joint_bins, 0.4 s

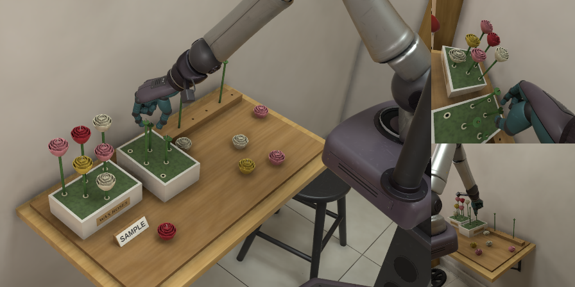R joints -40 45 -2 99 -61 -6 50, 492 381 936, 7 -1 -100, 64 77 4, 15, tips 15 26 124, 15 67 125, 7 43 74, -10 40 66, -21 39 59. Torso joints 757. Base. Camera -476 985 1848, 58 -49 -65, -59 -80 7

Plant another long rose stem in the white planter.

223 121 221 134 127 172 89 27 128 127 129 128 129 129 128 128 129 127 128 129 129 128 129 128 128 128 128
